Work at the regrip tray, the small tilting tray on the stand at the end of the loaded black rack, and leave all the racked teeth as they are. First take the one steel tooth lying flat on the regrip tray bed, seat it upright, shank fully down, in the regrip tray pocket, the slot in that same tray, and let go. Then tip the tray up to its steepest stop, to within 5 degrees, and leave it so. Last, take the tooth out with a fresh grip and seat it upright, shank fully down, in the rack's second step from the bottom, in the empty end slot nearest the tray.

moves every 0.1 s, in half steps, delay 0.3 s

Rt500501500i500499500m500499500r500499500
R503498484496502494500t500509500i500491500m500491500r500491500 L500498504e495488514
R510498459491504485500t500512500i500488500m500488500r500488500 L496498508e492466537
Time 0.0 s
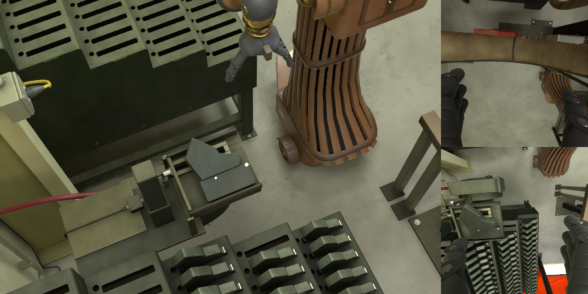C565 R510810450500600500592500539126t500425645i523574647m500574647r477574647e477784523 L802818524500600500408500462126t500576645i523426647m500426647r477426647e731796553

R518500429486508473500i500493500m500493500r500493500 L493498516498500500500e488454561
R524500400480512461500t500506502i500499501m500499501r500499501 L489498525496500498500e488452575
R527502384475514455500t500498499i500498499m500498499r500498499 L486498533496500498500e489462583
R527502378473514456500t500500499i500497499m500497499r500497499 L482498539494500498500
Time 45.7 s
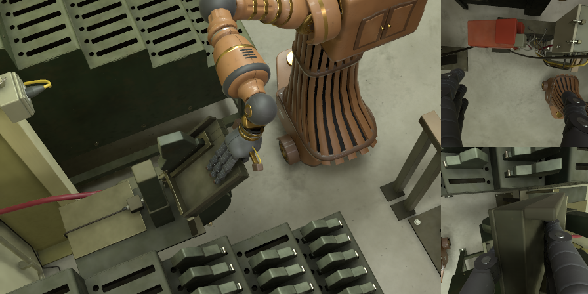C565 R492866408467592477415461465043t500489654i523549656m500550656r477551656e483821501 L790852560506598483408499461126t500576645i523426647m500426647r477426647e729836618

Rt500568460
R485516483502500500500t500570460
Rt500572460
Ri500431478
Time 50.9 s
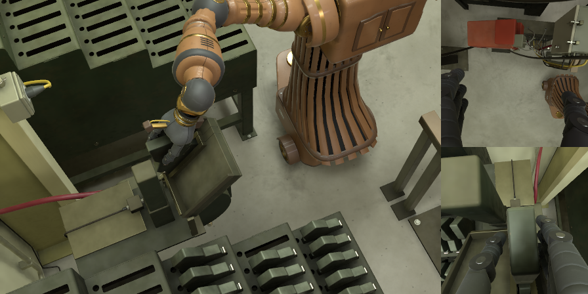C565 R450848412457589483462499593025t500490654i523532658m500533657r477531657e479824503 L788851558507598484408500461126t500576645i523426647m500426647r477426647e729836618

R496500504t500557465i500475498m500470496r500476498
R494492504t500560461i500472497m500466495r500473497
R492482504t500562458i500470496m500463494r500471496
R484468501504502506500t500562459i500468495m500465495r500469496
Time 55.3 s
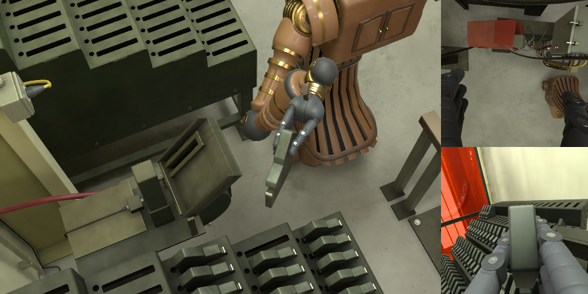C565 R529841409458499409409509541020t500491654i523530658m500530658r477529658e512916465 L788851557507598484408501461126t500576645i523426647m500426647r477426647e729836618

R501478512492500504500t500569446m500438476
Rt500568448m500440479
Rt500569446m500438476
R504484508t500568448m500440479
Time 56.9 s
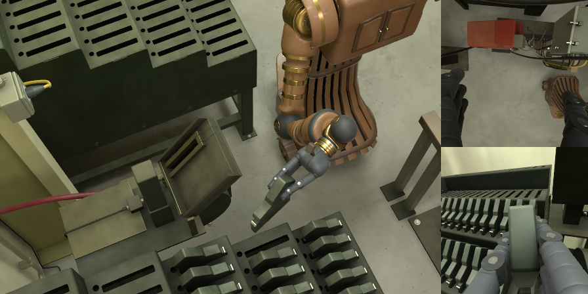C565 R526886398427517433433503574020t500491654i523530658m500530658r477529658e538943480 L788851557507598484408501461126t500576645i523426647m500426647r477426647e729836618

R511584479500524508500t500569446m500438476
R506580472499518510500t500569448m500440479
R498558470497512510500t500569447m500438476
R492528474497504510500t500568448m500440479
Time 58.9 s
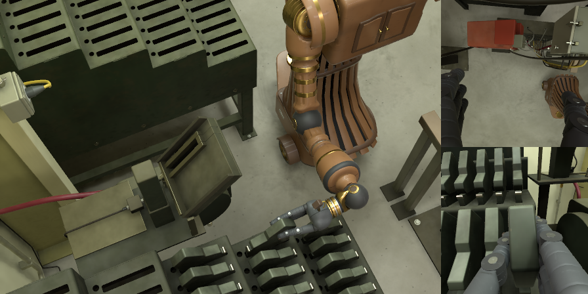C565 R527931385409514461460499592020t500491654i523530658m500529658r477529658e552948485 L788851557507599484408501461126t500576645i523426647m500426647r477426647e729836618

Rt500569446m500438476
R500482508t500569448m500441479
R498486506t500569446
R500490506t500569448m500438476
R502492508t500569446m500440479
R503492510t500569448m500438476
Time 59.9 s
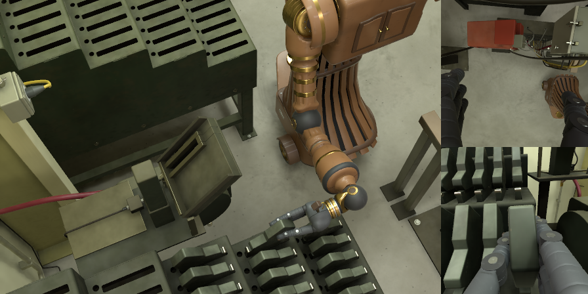C565 R527934385409514461460499592020t500491654i523530658m500529658r477529658e551948486 L788851557507599484408501461126t500576645i523426647m500426647r477426647e729836618

R500490508t500569446m500438476
R502490508t500569448m500441479
R502490508t500569446
R502492508t500569448m500438476
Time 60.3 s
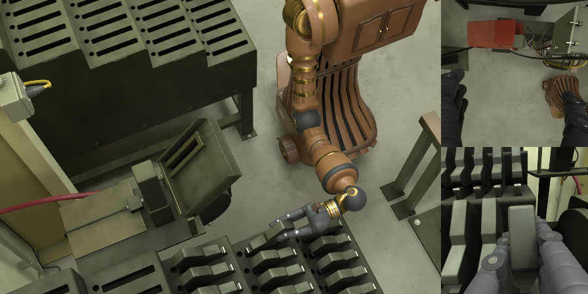C565 R527937385409514461460499592020t500491654i523530658m500529658r477529658e551949487 L788851557507599484408501461126t500576645i523426647m500426647r477426647e729836618

R502492506t500569446m500440479
R502492506t500569448m500438476
R502490508t500569446m500441479
R502492508t500569448
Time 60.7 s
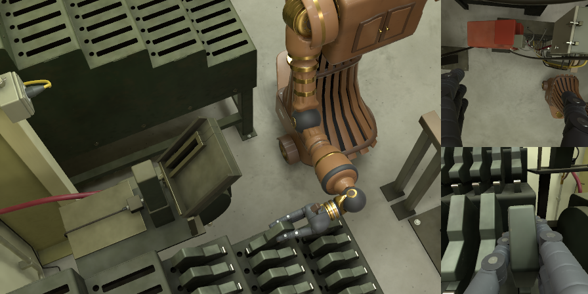C565 R527939385409514461460499592020t500491654i523530658m500529658r477529658e551949487 L788851557507599484408501461126t500576645i523426647m500426647r477426647e729836618

R502498508t500569446m500438476
R502502506t500569448m500440479
R502508506t500569446m500438476
R502512506t500569448m500441479
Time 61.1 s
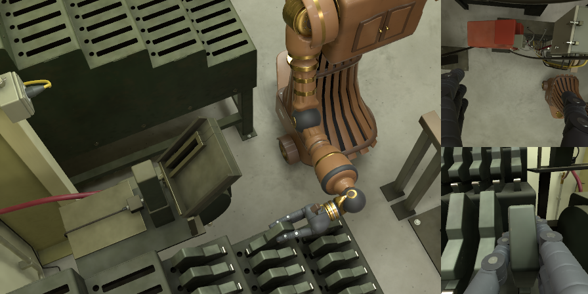C565 R527940385409514461460499592020t500491654i523530658m500529658r477529658e551949487 L788851557507598484408500461126t500576645i523426647m500426647r477426647e729836618

R504514506t500569446
R504516506t500569448m500438476
Rt500569446m500440479
Rt500569448m500438476
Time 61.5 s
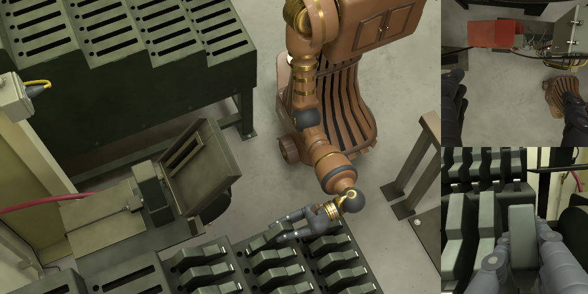C565 R527940385409513460460499592020t500491654i523530658m500529658r477529658e551949487 L788851558507598484408500461126t500576645i523426647m500426647r477426647e729836618

Rt500569447m500441479
Rt500539483i500483498m500487499r500484498
Rt500522493i500495499m500498499r500496499
Rt500489502i500518498m500513499r500514499
Rt500455499i500530494m500532493r500534493
Rt500436493i500532492m500535491r500536491
Ri500529490m500526492r500526492
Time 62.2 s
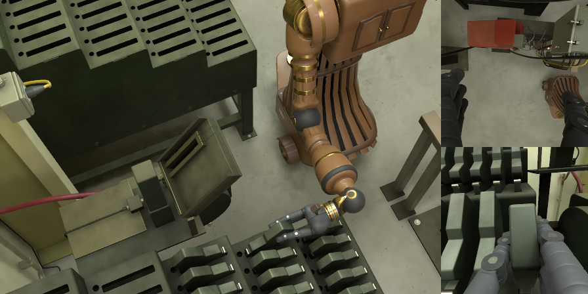C565 R527940385409512460460499591022t500492654i523531658m500531658r477531658e551949487 L788851558507598484408500461126t500576645i523426647m500426647r477426647e729836618

Rm500517493r500517493
Rt500482493r500509496
R500502502
R500498502
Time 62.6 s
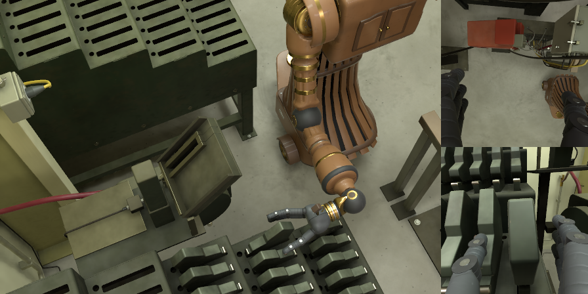C565 R527941386409511460460498592104t500443652i523564651m500565651r477565651e551949488 L788851558507598484408500461126t500576645i523426647m500426647r477426647e729836618

R508486506
R521470509m500501500
R541448516
R557430523
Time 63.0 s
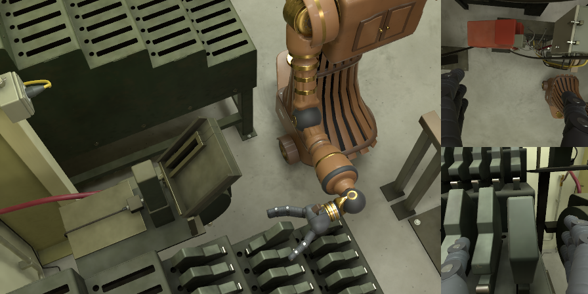C565 R527942386409511461460498592126t500427646i523574646m500573647r477574647e551950488 L788851558507598484408500461126t500576645i523426647m500426647r477426647e729836618

R568422528
R570424530
R560438526
R543454517
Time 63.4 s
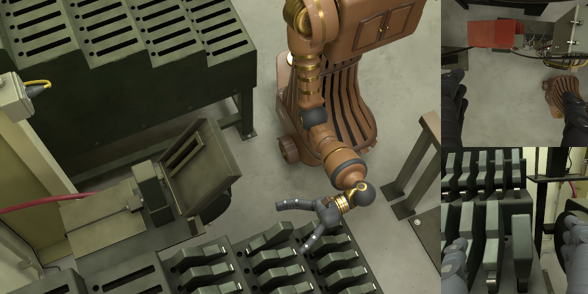C565 R536932389409511460460498592126t500425645i523574646m500574647r477574647e558949489 L788851558507598484408500461126t500576645i523426647m500426647r477426647e729836618

R521476509
R506492504
hold
hold
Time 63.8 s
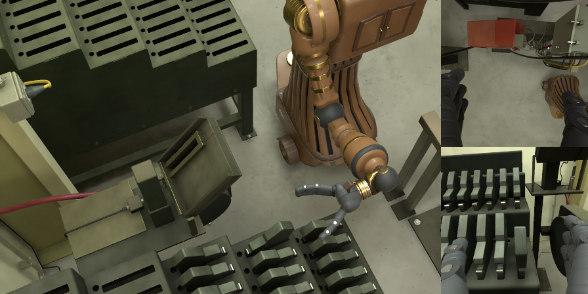C565 R548918394409511461460498592126t500425645i523574646m500574647r477574647e571947489 L788851558507598484408500461126t500576645i523426647m500426647r477426647e729836618

hold
hold
hold
hold
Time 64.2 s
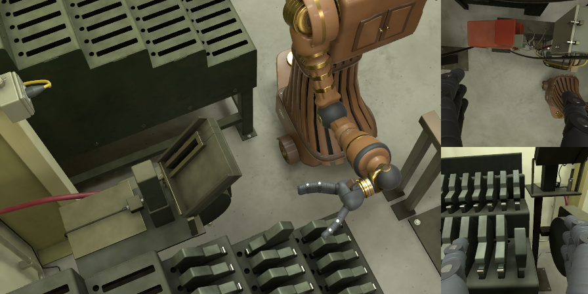C565 R549917395409511461460498592126t500425645i523574646m500574647r477574647e572946490 L788851558507598484408500461126t500576645i523426647m500426647r477426647e729836618

hold
hold
hold
hold
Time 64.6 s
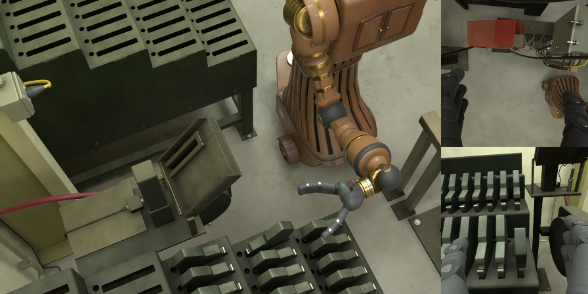C565 R549917395409511461460498592126t500425645i523574646m500574647r477574647e572946490 L788851558507598484408500461126t500576645i523426647m500426647r477426647e729836618

hold
hold
hold
hold
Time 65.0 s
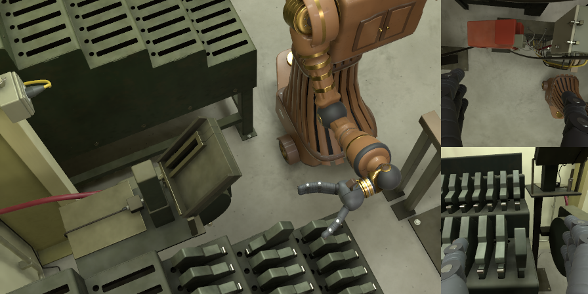C565 R549917395409511461460498592126t500425645i523574646m500574647r477574647e572946490 L788851558507598484408500461126t500576645i523426647m500426647r477426647e729836618

done
